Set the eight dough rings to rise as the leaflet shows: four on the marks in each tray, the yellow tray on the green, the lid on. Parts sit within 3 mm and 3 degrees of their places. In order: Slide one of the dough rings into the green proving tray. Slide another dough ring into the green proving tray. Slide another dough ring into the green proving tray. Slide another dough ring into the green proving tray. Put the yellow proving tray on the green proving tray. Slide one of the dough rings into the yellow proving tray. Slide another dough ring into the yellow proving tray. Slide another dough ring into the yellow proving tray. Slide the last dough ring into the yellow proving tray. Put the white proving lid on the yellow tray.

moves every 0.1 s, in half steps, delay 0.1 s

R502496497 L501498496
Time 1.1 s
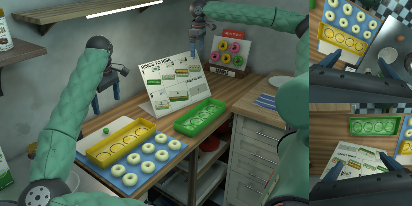C529 R551609580500600499451499413110e672574544 L450621465500600499452499412110e436618350

E508501
E528503
E558507
E590511
E620515
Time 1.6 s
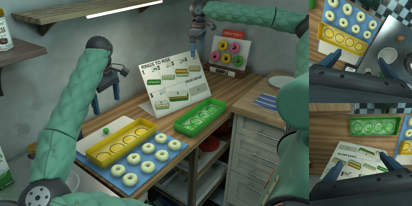C529 R551609580500600499451499413110e672574544 L450621465500600499452499412110e437618350

E644518
E659519
E663520
L501496497 E656519
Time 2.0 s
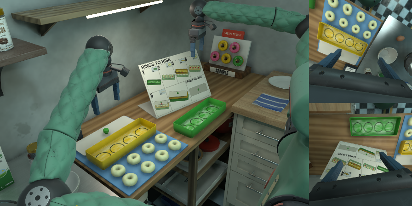C529 R551609580500600499451499413110e672574544 L450621465500600499452499412110e436618350

E639517
E614514
E581510
E547506
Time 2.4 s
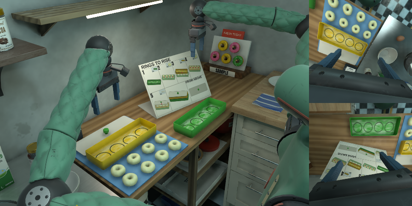C529 R551609580500600499451499413110e672574544 L450621465500600499452499412110e437618350

hold
hold
hold
hold
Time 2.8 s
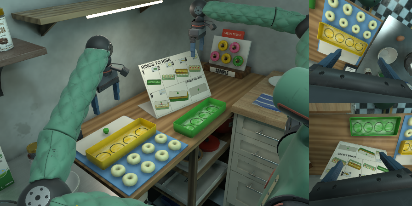C529 R551609580500600499451499413110e672574544 L450621465500600499452499412110e437618350

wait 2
E497499
E484497
E460493
E430488
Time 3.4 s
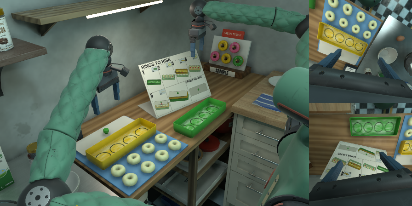C529 R551609580500600499451499413110e672574544 L450621465500600499452499412110e437618350

E399483
E371478
E350474
E335471
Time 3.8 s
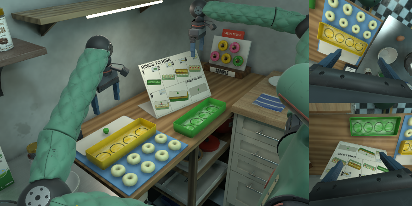C529 R551609580500600499451499413110e672574544 L450621465500600499452499412110e437618350

E329471
E329471
E337472
E354475
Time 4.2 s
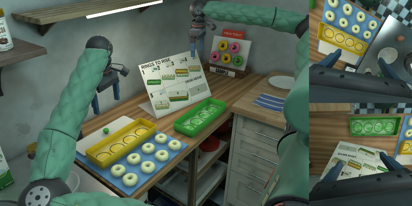C529 R551609580500600499451499413110e672574544 L450621465500600499452499412110e437618350

E376478
E403483
E436489
hold
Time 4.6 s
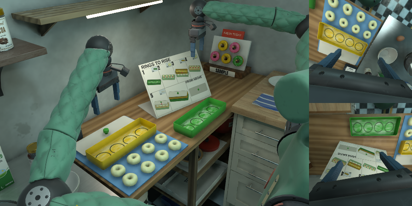C529 R551609580500600499451499413110e672574544 L450621465500600499452499412110e437618350

hold
hold
hold
hold
hold
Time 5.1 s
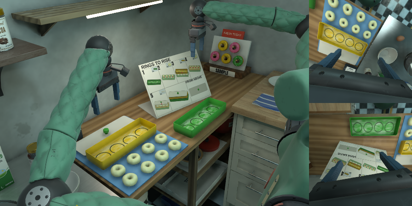C529 R551609580500600499451499413110e672574544 L450621465500600499452499412110e437618350

hold
B500503500
B500512500
B500526500
R497492489 B500539500
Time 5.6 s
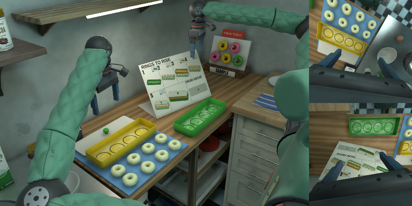C529 R549610577500600499451499413110e669574540 L449621461500600499452499412110e434618345

B500550499
B501559499
B500565500
B500565500
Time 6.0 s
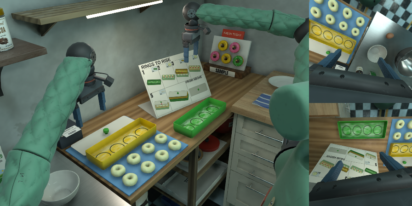C529 R537608555500600500451500413110e658574520 L437621440500600499452500412110e423618325

B500565500
B500557500
B500549501
B500539501
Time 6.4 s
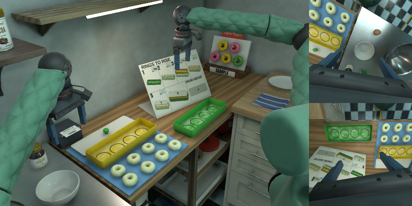C529 R526609535500600499451499413110e647575499 L425621419500600499452499412110e412618305

B500525500
hold
hold
hold
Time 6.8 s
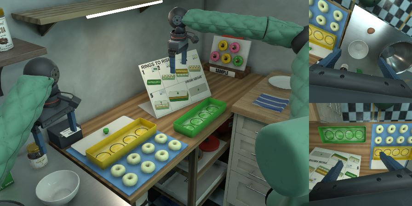C529 R523609529500600499451500413110e644575493 L422621413500600499452500412110e409618300

hold
hold
hold
hold
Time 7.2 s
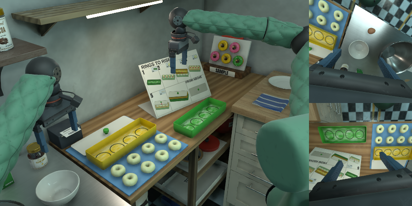C529 R523609529500600499451499413110e644574493 L422621414500600499452499412110e408618299

hold
hold
R502502492500498500500
R498508483500496500495
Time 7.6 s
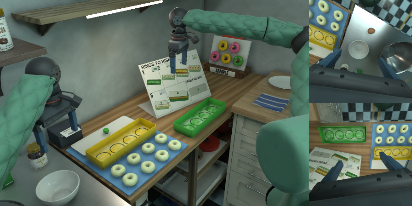C529 R523610529500600499452499413110e644574493 L423621414500600499452499412110e409618299

R497518474500492500500 L500496494
R495530467500488500491
R494542461500482500500 L501498496
R493552457500480500494
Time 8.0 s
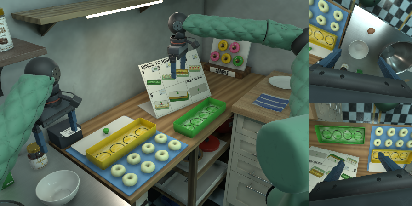C529 R522616523500600499459499409101e645577495 L422621414500600499452499412110e408618299

R494560448500478500500
R493564442500476500495
R490570437499474502500
R491576435499472502494
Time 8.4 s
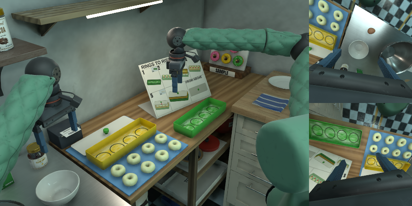C529 R520630513500600499475499403090e646584497 L423621414500600499452499412110e408618299

R489580435500472500500
R489582435500472500496
R489580437500474500500
R492578440500474500497
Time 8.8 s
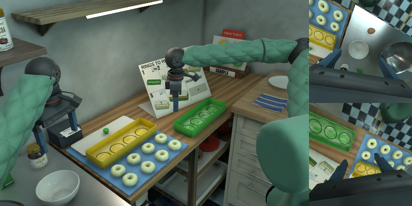C529 R518645502500600500492500400080e645587500 L422621414500600499452499412110e408618299

R493578444500476500500
R495576451499478502500
R496572462498482501500
R496564470498486499500
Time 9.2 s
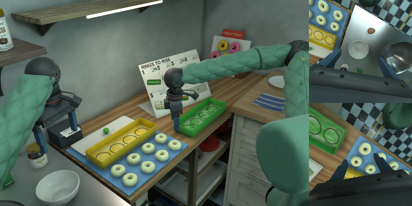C529 R516663491500600499510499401077e641591503 L423621414500600499452499412110e408618299

R496556476500490500500
R498546483
R503532490
R504518495
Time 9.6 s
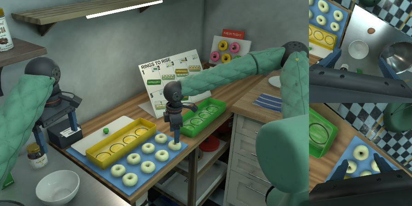C529 R516674487500600499515499401077e638592504 L422621414500600499452499412110e408618299

R503506497
hold
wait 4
R502494494
hold
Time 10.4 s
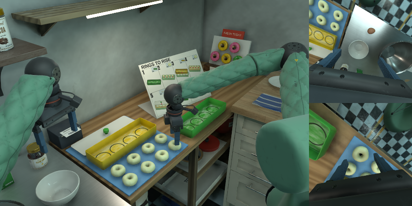C529 R516675487500600499515499401077e638593504 L423621414500600499452499412110e408618299

hold
hold
R502502499
R502510499
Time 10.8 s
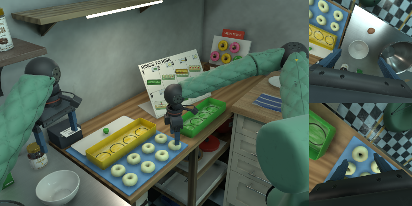C529 R516675487500600499515499401077e638593504 L423621414500600499452499412110e408618299

R502522499
R502530499
R503532497e481510509
R503530497
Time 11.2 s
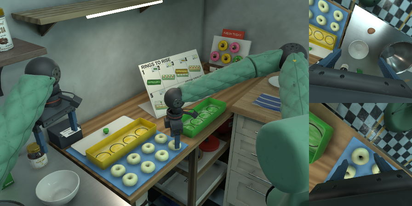C529 R516681487500600499515499401077e637594505 L423621414500600499452499412110e408618299

R503524497
R501514498
R501506498
hold
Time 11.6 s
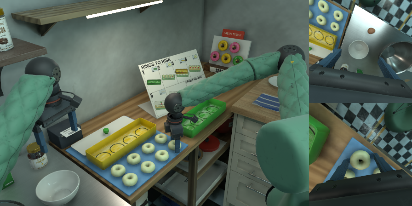C529 R516686487500600499515499401077e636596506 L423621414500600499452499412110e408618299

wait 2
R503496497500498500497
hold
R501496496500500500500
R501496498500502500497
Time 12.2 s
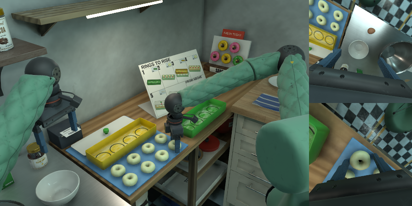C529 R516686487500600499516499401074e636596506 L423621414500600499452499412110e408618299

hold
R502496499500500500497
hold
R501496496500500500497
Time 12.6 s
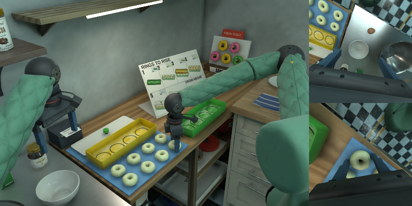C529 R516686487500600499515499401068e636596506 L422621414500600499452499412110e408618299

hold
R501498498500500500497
R502498499
R502496499502500501497
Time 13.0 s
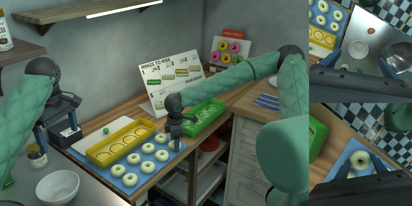C529 R516686487500600499515499401062e636596506 L423621414500600499452499412110e408618299

hold
R501496496500500500497
hold
R502496499500500500497
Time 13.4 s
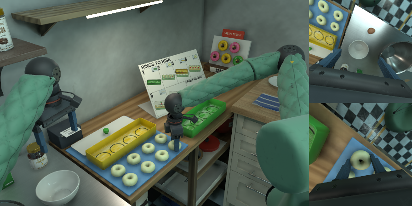C529 R516686487500600499515499401056e636596506 L423621414500600499452499412110e408618299

R502496499
R501496498500500500497
hold
R501496496500500500497
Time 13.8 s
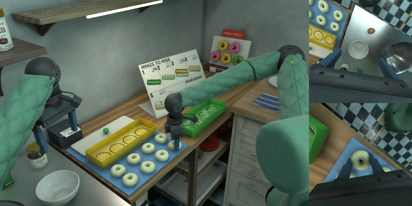C529 R516686487500600499515499401051e635596506 L423621414500600499452499412110e408618299

R503498497
R502498499500500500497
R502496499
R501496498500500500497
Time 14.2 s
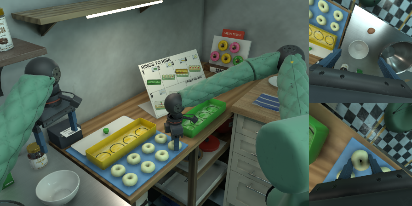C529 R516686487500600499515499401045e636596506 L423621414500600499452499412110e408618299

hold
R501496496502500501497
R503496497
hold
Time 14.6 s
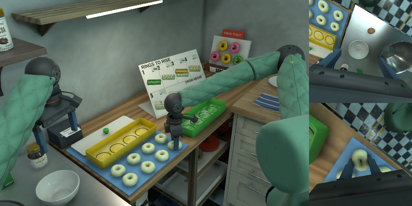C529 R516686487500600499515499401040e636596506 L423621414500600499452499412110e408618299

R502496499500500500497
hold
hold
R501498498500500500497
